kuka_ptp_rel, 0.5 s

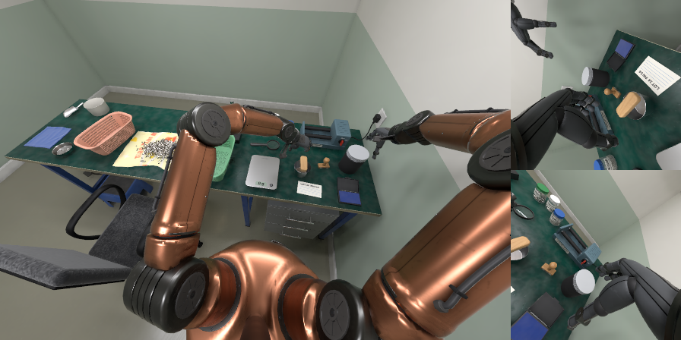R joints 11 30 -12 89 7 20 -32, 578 -359 1066, 0 0 -100, 100 0 0, 81, tips 13 -10 103, 18 89 104, 3 89 105, -11 90 102. L joints -5 62 21 79 -35 16 -49, 601 -92 975, 36 7 -93, -19 98 0, 59, tips 13 -4 105, 18 -75 106, 3 -75 105, -10 -76 102. Torso joints 180. Camera 51 12 1559, 57 10 -82, 17 -99 0

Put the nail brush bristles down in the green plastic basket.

R: PTP_REL {A1 -0.02, A2 -0.10, A3 -0.01, A4 0.14, A5 -0.01, A6 -0.06, A7 0.00}
L: PTP_REL {A1 0.73, A2 18.58, A3 9.66, A4 -20.15, A5 -3.01, A6 7.05, A7 -16.51}
L: GRIP(60.1)
